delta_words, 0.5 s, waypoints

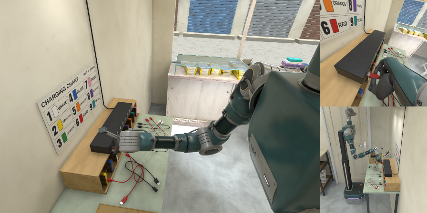R -178 605 572, -43 90 7, 11 -2 99, 3, tips 17 36 106, 18 63 107, 6 45 62, -10 43 56, -22 42 51. Base. Camera 731, 2 54 84, 100 -3 0

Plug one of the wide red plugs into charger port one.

R left 3 down 3 tipaway 0 close 3t501509495i501492496m500499501r500500500l500500500
